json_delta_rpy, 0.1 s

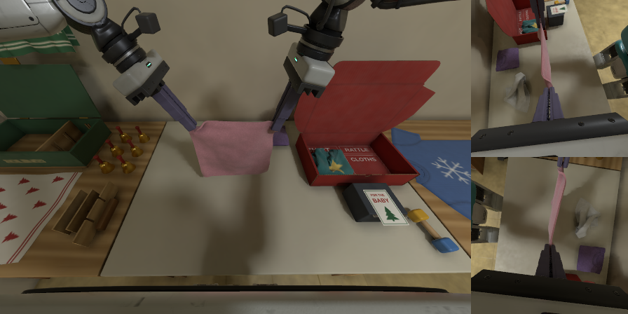R 478 -108 288, 0 20 -98, 100 -1 0, 3. L 483 120 285, -1 -47 -88, -100 1 0, 3. Base. Head 0 50. Camera 147 0 550, 64 0 -77, 0 -100 0

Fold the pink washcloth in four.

{"right": {"grip": 0.00}, "left": {"grip": 0.04}}
